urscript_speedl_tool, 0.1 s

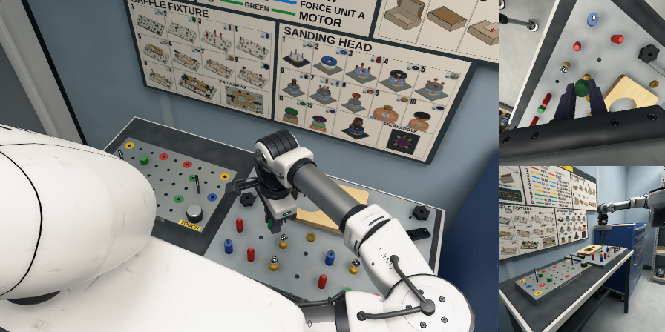R 49 739 504, 0 100 0, -38 1 93, 21. Base. Camera 887, 0 74 67, 100 0 0

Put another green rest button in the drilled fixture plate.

speedl(in_tool([0.075, 0.212, -0.013, 0.00, 0.00, 0.00]), a=5)
rq_move(235)
set_base([0.000, 0.000, 0.00])
